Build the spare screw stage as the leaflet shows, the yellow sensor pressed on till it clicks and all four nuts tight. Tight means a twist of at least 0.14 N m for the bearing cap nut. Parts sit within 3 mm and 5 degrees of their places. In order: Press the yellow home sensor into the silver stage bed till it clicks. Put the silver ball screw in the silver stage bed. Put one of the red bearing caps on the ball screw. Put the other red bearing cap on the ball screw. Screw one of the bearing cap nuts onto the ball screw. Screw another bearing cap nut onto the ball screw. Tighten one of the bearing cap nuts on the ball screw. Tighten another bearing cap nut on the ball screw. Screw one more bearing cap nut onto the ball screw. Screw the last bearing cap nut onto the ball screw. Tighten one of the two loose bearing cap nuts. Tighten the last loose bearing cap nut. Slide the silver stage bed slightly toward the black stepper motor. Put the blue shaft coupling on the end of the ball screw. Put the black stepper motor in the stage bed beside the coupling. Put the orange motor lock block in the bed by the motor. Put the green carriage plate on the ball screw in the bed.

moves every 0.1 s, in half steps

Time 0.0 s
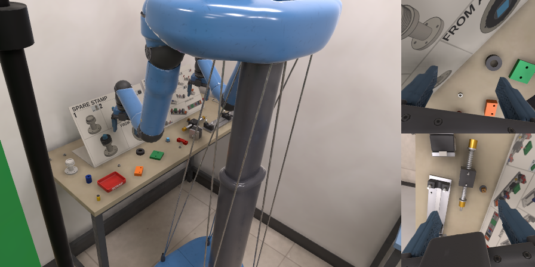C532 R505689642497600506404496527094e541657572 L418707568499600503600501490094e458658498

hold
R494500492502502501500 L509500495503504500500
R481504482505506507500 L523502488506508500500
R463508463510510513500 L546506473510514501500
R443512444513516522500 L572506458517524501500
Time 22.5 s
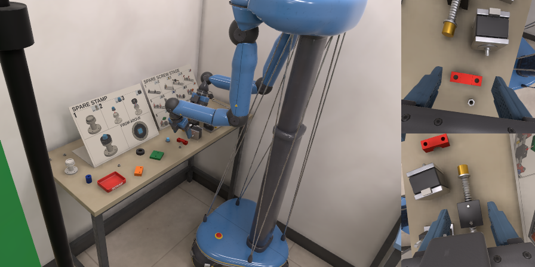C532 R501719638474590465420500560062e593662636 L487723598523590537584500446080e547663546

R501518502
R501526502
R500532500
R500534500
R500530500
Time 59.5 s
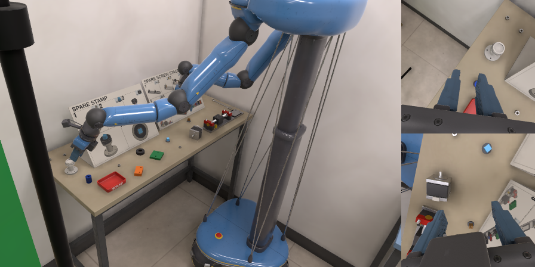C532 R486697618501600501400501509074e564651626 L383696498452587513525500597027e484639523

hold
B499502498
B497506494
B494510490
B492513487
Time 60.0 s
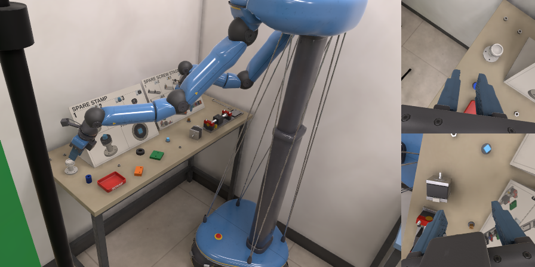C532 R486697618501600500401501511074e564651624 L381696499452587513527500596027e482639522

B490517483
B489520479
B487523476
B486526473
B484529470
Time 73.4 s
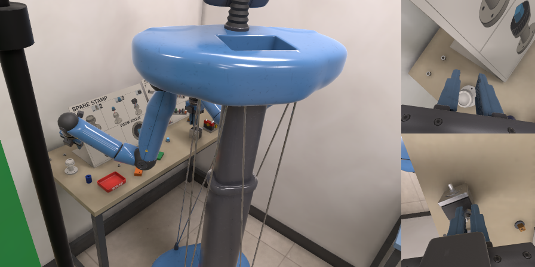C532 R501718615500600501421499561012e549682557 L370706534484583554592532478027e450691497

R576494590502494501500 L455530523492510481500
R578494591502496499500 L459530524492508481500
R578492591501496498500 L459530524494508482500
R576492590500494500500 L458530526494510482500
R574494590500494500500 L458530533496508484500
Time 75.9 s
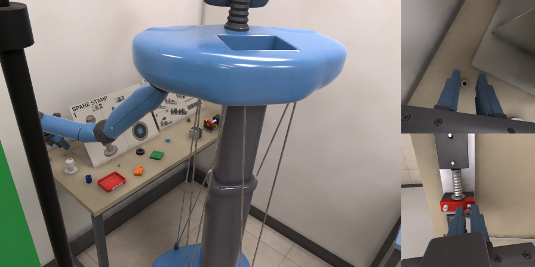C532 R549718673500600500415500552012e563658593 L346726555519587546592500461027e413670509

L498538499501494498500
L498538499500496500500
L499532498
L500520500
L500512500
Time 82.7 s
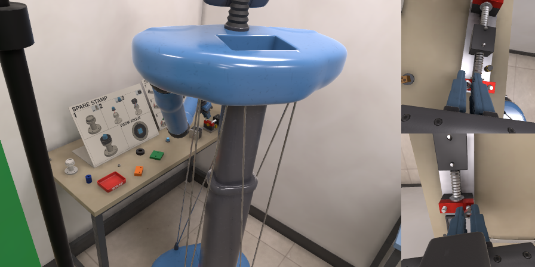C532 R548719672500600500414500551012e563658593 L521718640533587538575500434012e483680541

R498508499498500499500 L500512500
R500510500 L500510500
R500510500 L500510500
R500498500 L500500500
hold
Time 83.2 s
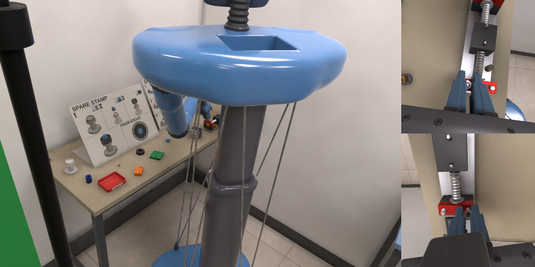C532 R548720672500600500414500551012e562657594 L521720640533586538575500434012e482680541

hold
hold
hold
hold
R500500500
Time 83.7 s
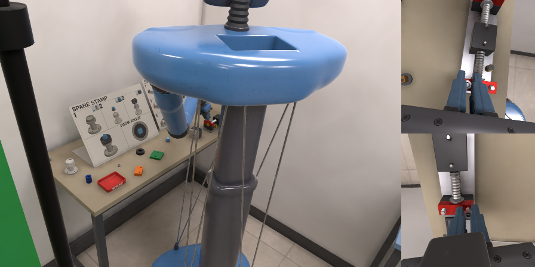C532 R548720672500600500414500551012e563657594 L521720640533586538575500434012e482680541

R500504500
R500508500
R500510500502502499500
R500510500
R498508499
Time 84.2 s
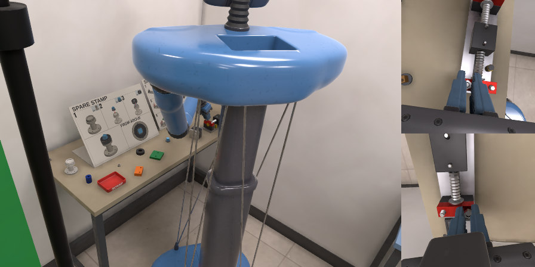C532 R548721672501600501415500552012e562657594 L521720640533586538575500434012e482680541

hold
R499500502
R500500500
hold
hold
hold
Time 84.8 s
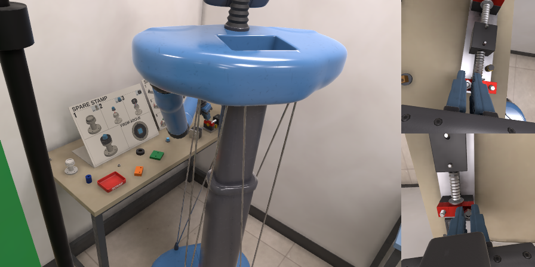C532 R548721673501600501415500552012e562657594 L521720640533586538575500434012e482680541

hold
R498500499 L499500502500500500510
L499500502500500500509
hold
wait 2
L499500498495500503500
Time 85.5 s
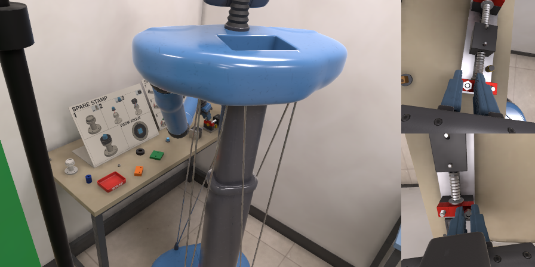C532 R548721673501600501415500552012e562657594 L521720640533587537575500434021e482680541

L499502498489500510500
L499504498481500518500
L497504497470500527500
L495504495463500532500
L496504493460500533500
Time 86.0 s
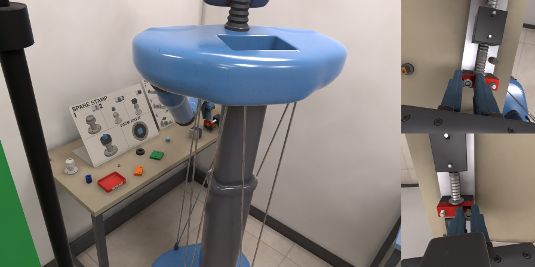C532 R548721673501600501415500552012e562657594 L520721639512598514575500434021e488670553

L495500495468500527500
L497498495481500518479
L497498495489500510500
hold
hold
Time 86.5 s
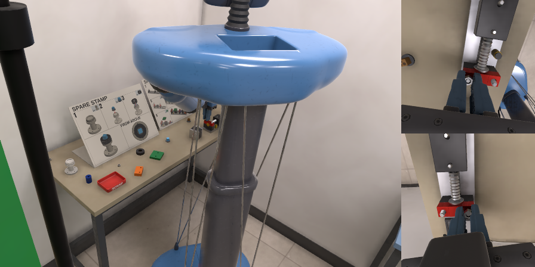C532 R548721672501600501415500552012e562657594 L520721638500600500575500434012e494659563

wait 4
L500500500
L501500502
hold
hold
R498500499499548502500 L501500502500548500500
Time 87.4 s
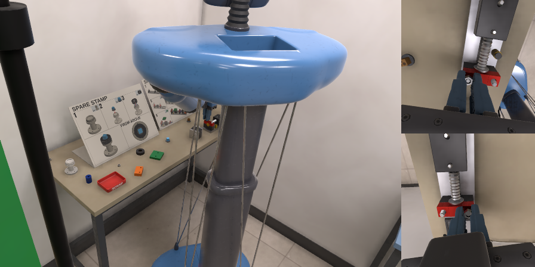C532 R548721672501600501415500552012e562657594 L520721638500600500575500434012e494658563

R498500499499596502500 L501500502500598500500
R498502499499614502500 L501500502502614499500
R498502499499616502500 L501500502502616499500
R498502499500616500500 L501500502500616500500
R499502498500618500500 L501500502500616500500
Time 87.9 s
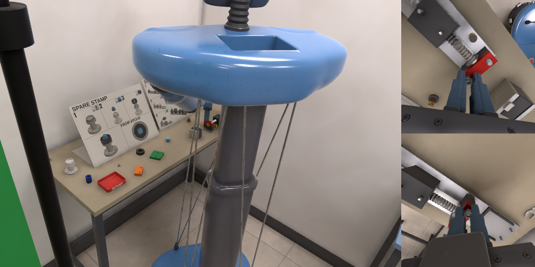C532 R548721673501600500499500600012e562657594 L520721638500600500483500401012e494658563

R499502498499618502500 L501500502501618498500
R499502498499616502500 L501500502501618498500
R499502498499616502500 L501500502500616500500
R499502498499618502500 L501500502500616500500
R499502498499618502500 L501500502501618498500
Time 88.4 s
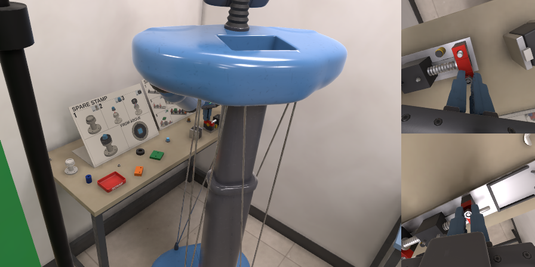C532 R548721673501600500589499546012e562657594 L520721638500600499405499470012e494658563

R497502497499616502500 L501500502501618498500
R497502497499616502500 L501500502501616498500
R497502497499618502500 L501500502502616499500
R497502497499618502500 L501500502502618499500
R497502497499616502500 L501500502500618500500
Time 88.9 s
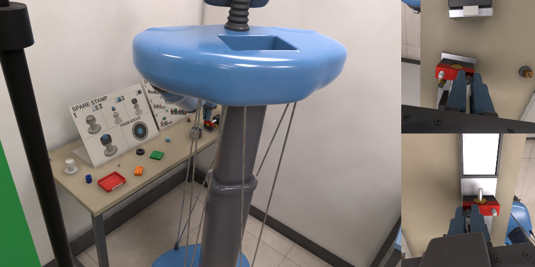C532 R548722673500600500581500441012e562657594 L520722638500600500431500572012e494658563

R497502497499616502500 L501500502500616500500
R497502497499616502500 L501500502501616498500
R496502499499618502500 L501500502501618498500
R496502499499618502500 L501500502501618498500
R496502499499616502500 L501500502501616498500
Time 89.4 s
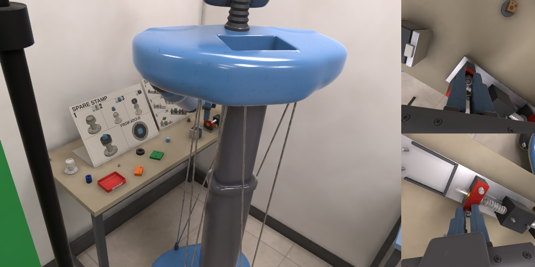C532 R548722673500600500484500401012e562657594 L520722638499600499533501594012e494658563

R496502499501616502500 L501500502501616498500
R496502499501616502500 L502500501502618499500
R496502499499608502500 L502500501502610499500
R496502499499568502500 L502500501501568498500
R496502499500526500500 L502500501500524500500
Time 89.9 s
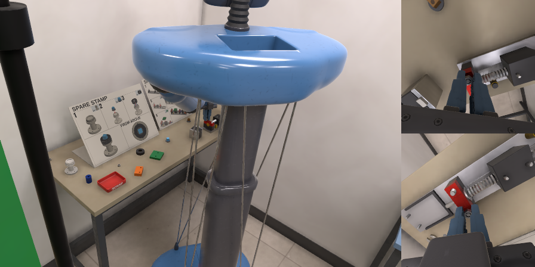C532 R548722672500600501411500454012e563657594 L520722638500600500596500529012e494659563

hold
R498500499499500502500
hold
hold
R500500500500500500500
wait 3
R500500500500500500510 L501500502501500498510
R500500500500500500507 L501500502501500498507
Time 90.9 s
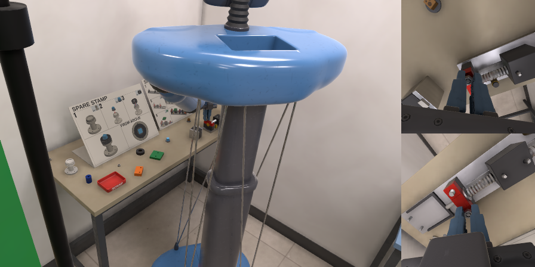C532 R548722672500600500410501457012e562657594 L520722638500600500596500527012e494659563

hold
L500500500
R500500500500498500500 L498500499500496500500
R498498499500462500500 L499500498500460500500
R498498499500414500500 L501498498500416500500
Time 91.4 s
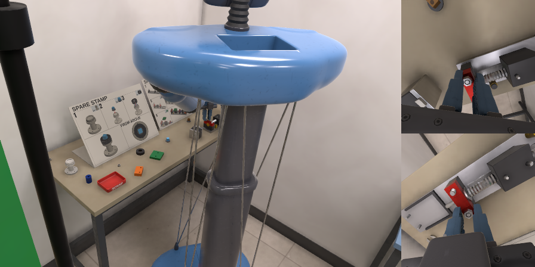C532 R548722673500600500416500446019e562657594 L520722639500600500592500539019e494659563

R499500498500390500500 L501498498500392500500
R501500498499386502500 L500500500500386500500
R500500500499386502500 L500500500500386500500
R500500500500386500500 L500500500500386500500
R500500500500386500500 L500500500500386500500
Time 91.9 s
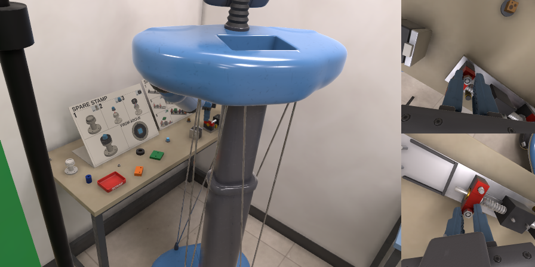C532 R548722672499600500496500400019e563657594 L520722638500600500522500598019e494659563

R500498500500386500500 L500498500500386500500
R500498500500386500500 L500498500500386500500
R501498498500386500500 L501500498500386500500
R501500498500386500500 L501500498500386500500
R500500500500386500500 L500498500500386500500
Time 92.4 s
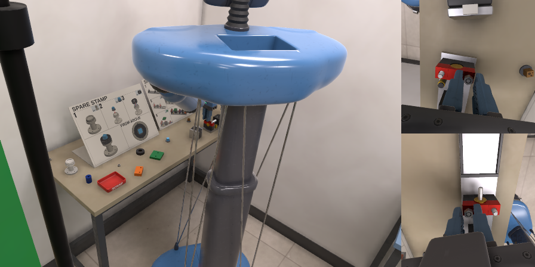C532 R548722672500600499591500460019e563657594 L520722638500600500417500556019e494658563

R500498500500386500500 L500498500501386498500
R500498500500386500500 L500500500501386498500
R501500498500386500500 L500500500500384500500
R500500500500384500500 L500498500500384500500
R500500500500386500500 L501498498500386500500
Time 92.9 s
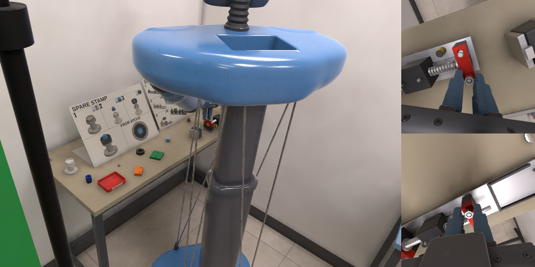C532 R548722672500600499578500563019e562656594 L520722639500600500412500452019e494658563

R500498500500386500500 L501500498500386500500
R501498498500386500500 L500500500500386500500
R501500498500386500500 L500500500500386500500
R500500500500386500500 L500498500500386500500
R500498500500386500500 L500498500500386500500
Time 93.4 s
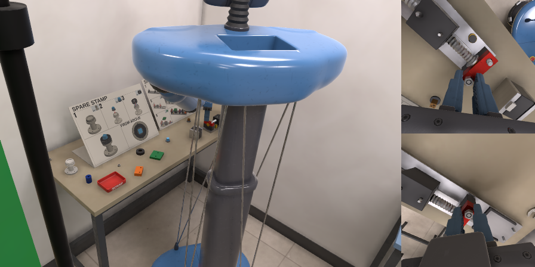C532 R548722672501600499481501598019e562657594 L520722639500600500502500400019e494658563

R500498500502386501500 L500500500500386500500
R498500499502388501500 L501500498500388500500
R500500500500424500500 L501500498502424501500
R501500498500470500500 L500500500502472501500
hold
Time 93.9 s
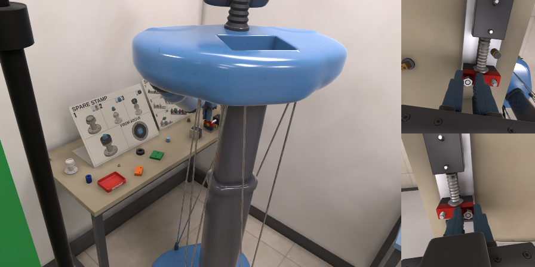C532 R548722672500600500417500556019e562657594 L520722638500600500571500430019e494658563

L500498500500500500500
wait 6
R500498500500500500481 L500500500500500500481
hold
hold
R501500498
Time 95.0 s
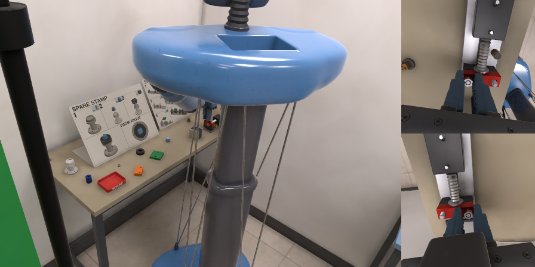C532 R548722672500600500417500556019e562657594 L520722639500600500571500430013e494658563

hold
hold
hold
hold
hold
hold
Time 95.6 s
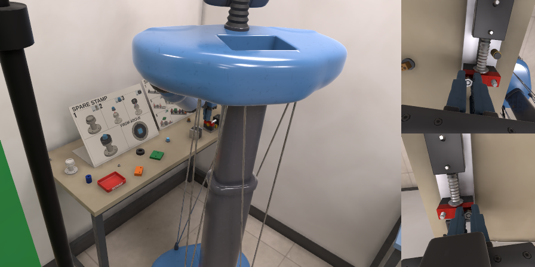C532 R548722672500600501417500556012e563658594 L520722639500600500571500430012e494658563

R500498500500518500500 L499498498500518500500
R500498500500564500500 L499498498500562500500
R500500500500600500500 L498498499500600500500
R502500499500612500500 L498498499500614500500
R502500499500614500500 L498498499500616500500
